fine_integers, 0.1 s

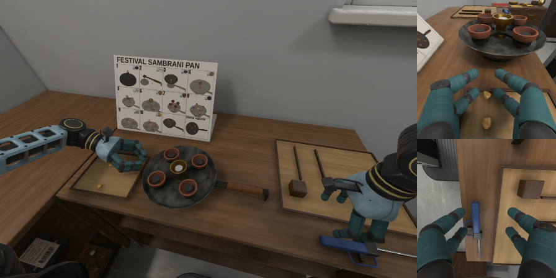R 334 -246 105, 0 0 -100, 100 4 0, 66, tips 19 -41 132, 19 41 131, -19 41 131, -19 -41 131. L 422 320 41, 3 -89 -45, -100 -4 0, 24, tips 19 20 131, 19 -20 130, -19 -19 131, -19 20 131. Base. Head 12 45. Camera 132 18 492, 69 15 -71, 21 -98 0
33375,-24650,10505,21711,22668,41,6555,1861,-4065,13151,1857,4110,13072,-1857,4114,13118,-1857,-4146,13111,42219,32001,4116,15808,-15223,9657,2383,1860,2024,13051,1857,-1979,13029,-1857,-1941,13065,-1857,1977,13051,0,0,0,2101,7838

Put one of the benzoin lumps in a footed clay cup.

33378,-24654,10501,21713,22668,40,6579,1861,-4078,13152,1857,4133,13073,-1857,4188,13112,-1857,-4215,13103,42232,31928,3644,15828,-15224,9656,2298,1860,2002,13038,1857,-1946,12971,-1857,-1741,13065,-1857,1822,12979,-5,5,2,2104,7838
